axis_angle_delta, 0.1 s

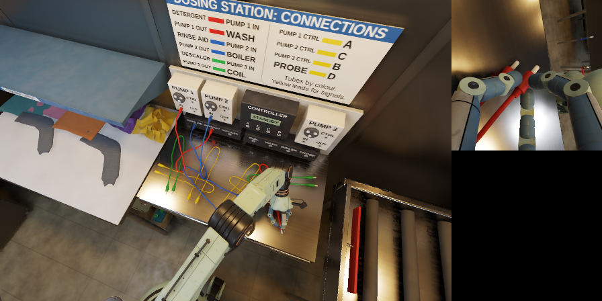R 431 -281 943, -63 -31 -71, -70 62 34, 12, tips 0 -15 146, 9 6 144, -13 9 146. Base. Camera 199 -141 1909, 44 20 -88, 38 -93 -2

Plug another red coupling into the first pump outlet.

position: 0.6 -1.1 -0.6; rotation: 0.11 0.35 0.93 1.9; gripper: 0.0; thumb: 0.0 0.3 -0.1; index: 0.2 0.0 0.1; middle: 0.1 -0.4 -0.1
base: 0.0 0.0 0.0
